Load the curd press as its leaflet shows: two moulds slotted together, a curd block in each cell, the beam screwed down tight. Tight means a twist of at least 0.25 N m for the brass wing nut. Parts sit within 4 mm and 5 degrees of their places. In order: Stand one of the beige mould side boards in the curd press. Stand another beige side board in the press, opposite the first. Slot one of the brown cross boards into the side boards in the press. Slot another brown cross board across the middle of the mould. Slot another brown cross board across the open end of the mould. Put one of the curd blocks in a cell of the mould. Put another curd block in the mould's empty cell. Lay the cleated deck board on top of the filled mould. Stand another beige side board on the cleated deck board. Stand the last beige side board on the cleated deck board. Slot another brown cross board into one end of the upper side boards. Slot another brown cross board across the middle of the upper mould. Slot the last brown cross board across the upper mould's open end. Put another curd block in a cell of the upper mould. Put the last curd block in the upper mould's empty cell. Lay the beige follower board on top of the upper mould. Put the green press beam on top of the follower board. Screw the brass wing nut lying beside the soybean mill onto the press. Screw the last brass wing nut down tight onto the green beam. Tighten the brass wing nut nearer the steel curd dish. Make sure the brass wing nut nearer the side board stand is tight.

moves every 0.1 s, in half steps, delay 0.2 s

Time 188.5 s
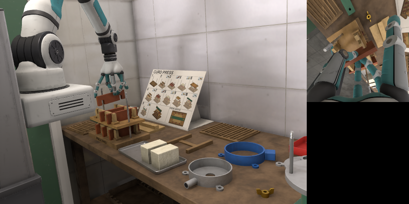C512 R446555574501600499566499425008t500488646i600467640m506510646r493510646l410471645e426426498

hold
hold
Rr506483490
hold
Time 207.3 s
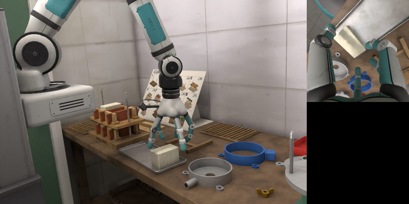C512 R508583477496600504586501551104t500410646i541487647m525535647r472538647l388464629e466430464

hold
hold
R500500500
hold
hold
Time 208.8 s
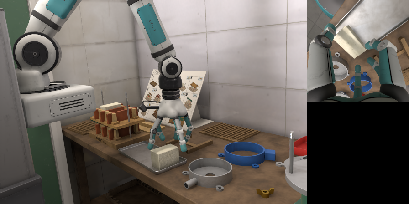C512 R508584477497600504586501551091t500410646i541487647m520528648r478530648l388464629e466430465

hold
Rm498497499
hold
R498500499500502500500
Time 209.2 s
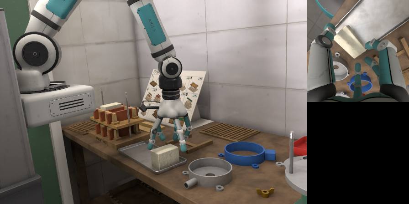C512 R508584477497600504586501551082t500409646i541487647m516521647r483524647l388464629e466430465

R496504499500504500500
R494508498500506500500
R494516498
R497522497
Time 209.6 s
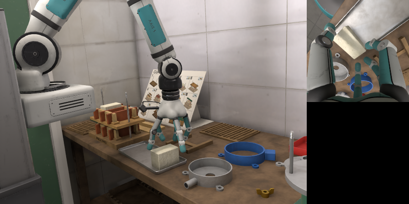C512 R508585477497600504587501549080t500409646i541487647m515520647r483523647l388464629e467431465

R499526498
R500522500
R498512499
hold
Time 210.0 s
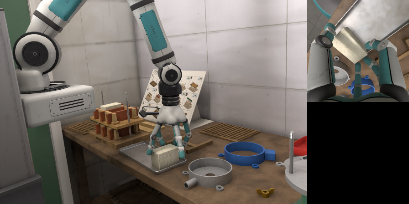C512 R507590477497600504588501548080t500409646i541487647m515520647r483523647l388464629e470433466

hold
hold
Rt500503499m497497500r502496500
Rt500508502
Rt500509502m497496500r503496500
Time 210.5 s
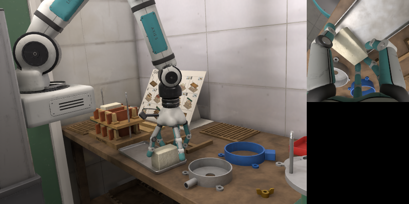C512 R507591477497600504588501548080t500409646i541487647m515520647r483523647l388464629e471434466

Rt500511502m498496500r503497500
Rt500512502m498496500r503497500
Rt500515502m498496500r502496500
Rt500519503r502496500
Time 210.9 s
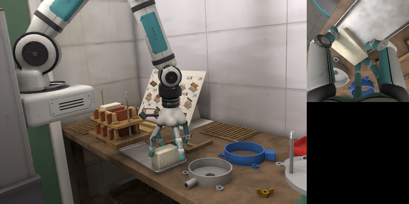C512 R507591477497600504588501548070t500417647i541487647m512518648r486520647l388464629e471434466

Rt500520503m499494500r501495501
R500502500t500520502m499492498r499494500
Rt500520502m499491498r497493500
Rt500520502r497492500
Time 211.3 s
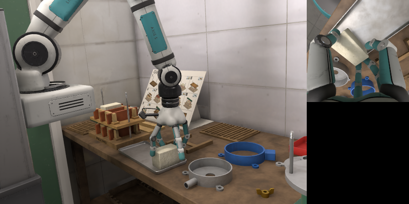C512 R507591477497600504588501548069t500423648i541487647m512521650r486523650l388464629e471434466

hold
R501500498
R501488498
R499470502500496500500
R493448519500482500500
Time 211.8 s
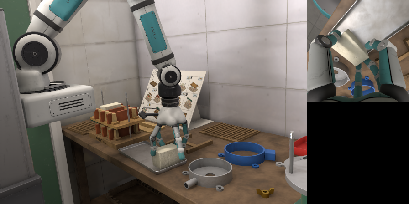C512 R507591477497600504588501548070t500425648i541487647m512522651r485524652l388464629e471434466

R485432539499464498500
R475432568497440495500
R466438590497418495500
R463442602497408495500
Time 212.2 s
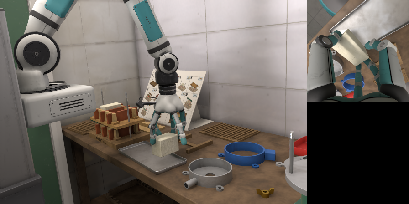C512 R505579483498600503576500565071t500426649i541487647m511524651r484526653l388464629e462428467

R462442604497406497500
R462442604495404496500
R462442604495404496500
R462442604494404498500
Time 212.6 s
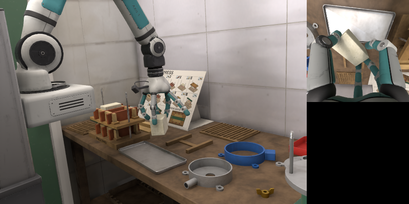C512 R497567506501600499517501599071t500426649i541487647m511524651r484526653l388464629e448422473

R462440604492406500500
R463442602492406500500
R461442601491404502500
R452446595489402501500
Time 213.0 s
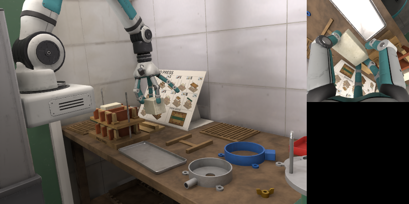C512 R489554529505600495447507585071t500426649i541487647m511524651r484526653l388464629e439420478

R439454582489400503500
R417470557489400503500
R397486533486402504500
R386498507486408504500
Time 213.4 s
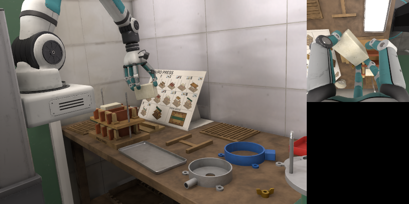C512 R480545547509599492407511534071t500426649i541487647m511524651r484526653l388464629e433420483

R388510491488418505500
R406526486490436506500
R433536487493456504500
R465538492495476503500
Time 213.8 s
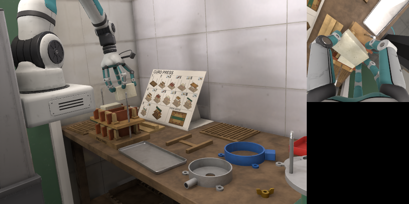C512 R453545550513599489409507459071t500426649i541487647m511524651r484526653l388464629e424418482

R487532496
R499518498502500501500
hold
hold
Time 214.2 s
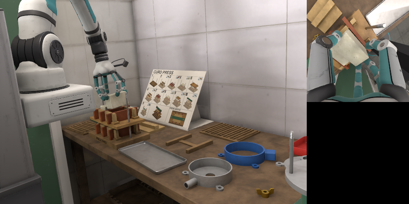C512 R446554549513598487417504445071t500426649i541487647m511524651r484526653l388464629e422420486

R499496496500500500500
hold
R503498497
R505500495500502500500
R504506495
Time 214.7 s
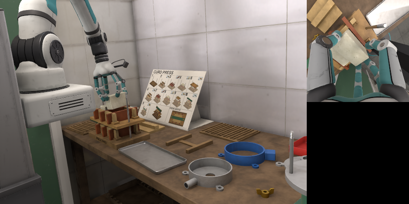C512 R447554549513598488417504445071t500426649i541487647m511524651r484526653l388464629e422420487

R501510496
R494508498
R488502499502500501500
R490500497
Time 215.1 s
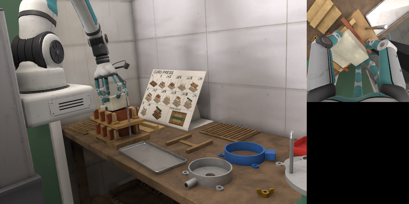C512 R447555549513598488416504446071t500426649i541487647m511524651r484526653l388464629e423420488

R499500496503500505500
R505506495504500509500
R510510494505500512500
R512516493507500512500
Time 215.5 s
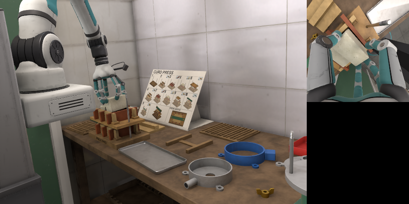C512 R446557549511599488416503446071t500426649i541487647m511524651r484526653l388464629e423420488

R512522493507500510500
R508526494504500507500
R503524497
R501520498502500501500
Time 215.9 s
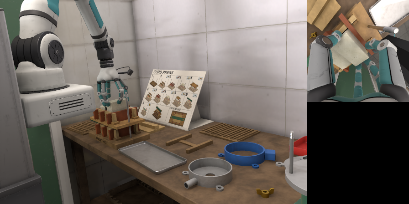C512 R448561548502600493416498446071t500426649i541487647m511524651r484526653l388464629e426421489

R501516496
R501508496502500501500
Rt500508499r500494498
Rr500494499
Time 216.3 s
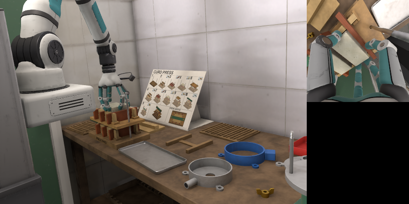C512 R448566548500600493416496446071t500426649i541487647m511524651r484526653l388464629e428423493

Rt500510500
Rt500496500m503504500r496505500
Rt500500502m503503500r497503500
Rt500502502m504503500r496503500
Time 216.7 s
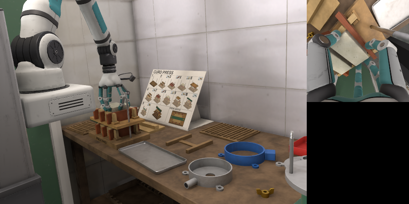C512 R448566548499600494416496446071t500425647i541487647m512523651r484525652l388464629e428423493

Rt500501502m503503500r495502500
Rt500497500m503503499r495502499
Rt500493499m502504499r494501499
R499502498t500490498m503505500r494502500
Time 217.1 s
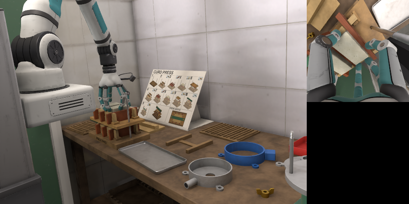C512 R448566548500600494416496446076t500424649i541487647m515526651r483527651l388464629e428423493

Rm504506500r494505500
Rt500493499m503505501r494508502
Rt500494498r495510502
Rt500494498r497511502
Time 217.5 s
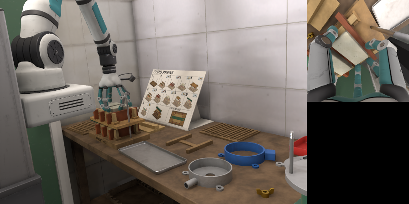C512 R448567548500600494416497446087t500415648i541487647m518530651r480527650l388464629e428423493

Rt500493498r497511502
Rr496511501
R499498496t500497499r495509501
R499490496r492508501
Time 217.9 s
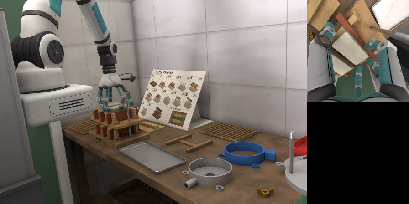C512 R448566548500600494416497446099t500407645i541487647m520534651r479533651l388464629e428423493

R499476498t500501500r489505501
R499458498t500502501m502500499r492501500
R499444496t500504501m504502499r496501499
R501436496t500505501m505502499r498503498
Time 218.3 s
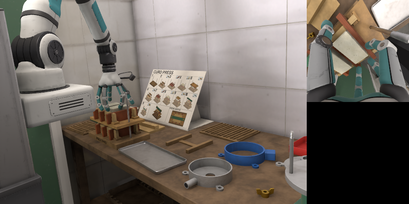C512 R448564548500600494416497446109t500403644i541487647m520534651r472543652l388464629e428422491

R501434498t500504501m504502499
R501438498t500503501m504503499r499502499
R499446498m503502499r500500499
R499468498m501501499r501499499
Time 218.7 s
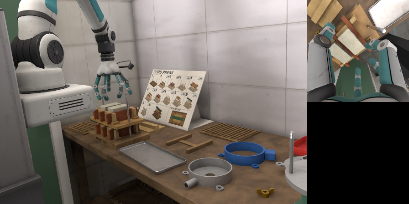C512 R448551548500600494416497446110t500409646i541487647m525536650r468545650l388464629e425418482

Rm500500499
Rm499499499r501498499
Rm499499499r501498499
R501498496m499499499r501498499
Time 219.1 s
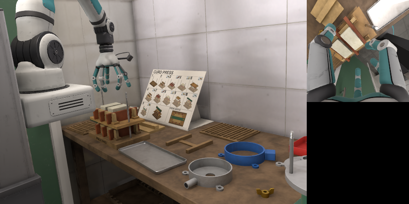C512 R448544548500600494416497446111t500410646i541487647m527537649r468544649l388464629e423417478

Rm499499499r501498499
R501498496m499499499r501498499
R502498494r501498499
Rr501499499
hold
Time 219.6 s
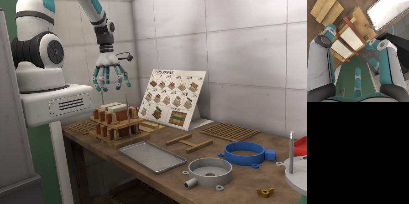C512 R448544548500600494416497446106t500410646i541487647m525535647r470541648l388464629e423417478

R501498498
hold
R504500501t500512500i558481493m498496499r503497499l499500500
R509506507500498500500t500516500i572477483m497495499r505494499
R517510513t500516500m497495500r506492500
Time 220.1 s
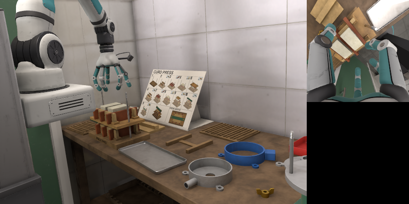C512 R449544548500600494416497446105t500411647i542486647m525535647r471540647l388464629e423417477

R525516522502498501500t500512499m497496500r506491500
R533520530t500511500i508497493m497496500r506491500
R538526536502496501500t500511500r503496500
R543528539504496501500t500511500m498498500r502497500
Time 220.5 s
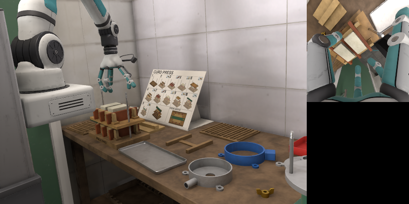C512 R453547552500600494417497444080t500431646i611464631m521529647r478531646l387464629e425418482

R546530542504496499500t500511500
R548530543t500511500
R546532542504496499500t500511500
R546532542504496499500t500511500
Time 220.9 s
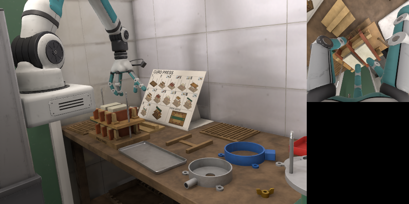C512 R462554562500600495419497442065t500445647i613463629m519527646r480527646l387464629e431424492

R545532540504496499500t500511500
R543534539504496499500t500511500
R540538534t500511500
R533542530502498499500t500503499m498496499r503496499l501500500
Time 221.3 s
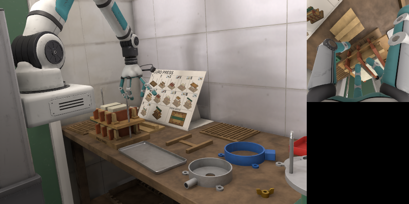C512 R471560570500600497420498440057t500457647i613463629m519527646r481527646l387464629e438431502

R528544527502496499500t500501500m500499500r500499500l500499500
R523546521t500502500l499500499
R518548516t500507499i499500501m498497499r502497499l501500501
R516546511502500499500t500501500i500500499m501501500r500501500l500501500
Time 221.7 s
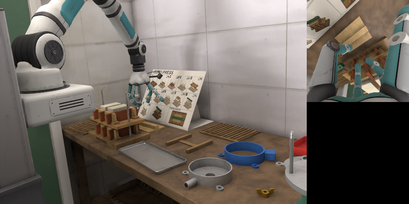C512 R480571579500600499422499438049t500464646i613463629m518525646r482525646l388463629e444440510

R512546508t500501500m499500500r501500500
R507544504t500499501m501502501r499502501l499500499
R504544501502498501500
R502540501i502500498
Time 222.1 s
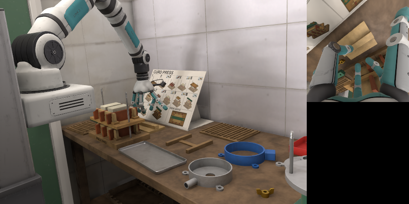C512 R483582582500600499422500438046t500468646i610464632m518525646r482525646l388464630e448448516

R502534499m501501500
R501526498i502499498
R499516498i505498495
R499506498
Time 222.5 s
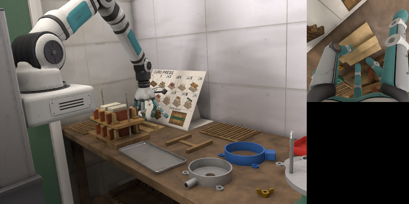C512 R483591582500600500422500437048t500468647i608465634m519526647r481526647l387464629e450454519

hold
Ri502499498
R501498498i502499498
hold
R500500500i504499496
R499504502
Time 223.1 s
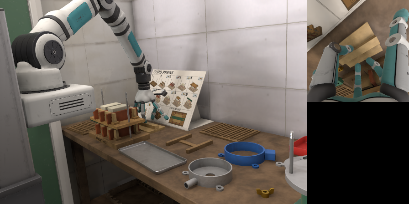C512 R483593582500600500422500437048t500468647i608464633m519526647r481526647l387464629e450456520

R498510501
R498518499
R501522498
R501522498
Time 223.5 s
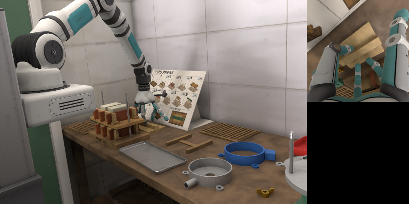C512 R483595583500600500422500437048t500468647i609465633m519526647r481526647l387464629e451457521

R501516498
R501506498
hold
hold
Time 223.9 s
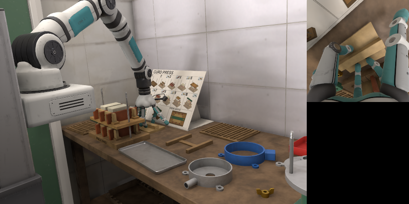C512 R483599583500600500422500437048t500468647i609465633m519526647r481526647l387464629e451460522

R499498498t500504500i504499496m498497500r502497500
Rt500506500m497496500r503496500
Rm497496500r503496500
Rt500506500m497496500r503496500
Rt500506500m497496500r503496500
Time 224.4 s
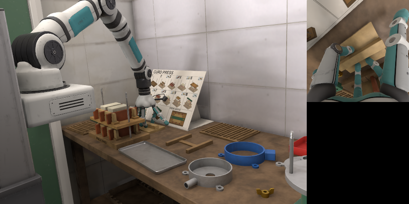C512 R483599583500600500422500437041t500472647i609465633m517524647r483523647l387464629e451460522

Rt500506500m497496500r503496500
Rt500506500m497496500r503496500
Rt500506500m497496500r503495500
Rt500501500m497496500r503495500
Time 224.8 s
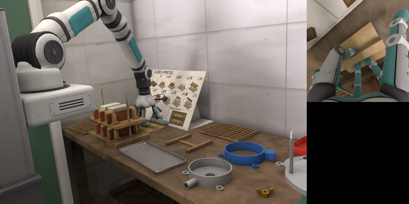C512 R483599583500600500422500437031t500478647i609465633m514520647r486519647l387464629e451460522

Rt500503498m499499499r501498499
Rt500511494i503499498m496493496r505493495l503500502
R501498498t500519489i499500500m492488492r509487491l506501505
Rt500523486i496501503m490484489r511483488l506502505
Ri494502505r509483490l506502505
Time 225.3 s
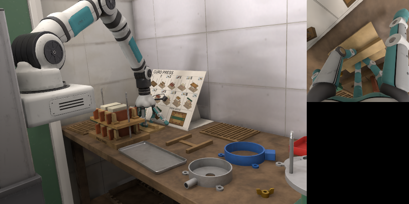C512 R483599583500600500422500437024t500481647i609465633m512517647r488517647l388464630e451460522

R501488498i494502505m492484491r507483490l506502505
R501472498i494502505m494485492l506502505
R499450498i494502504l506502504
R499426498i495502503r506483491l506502504
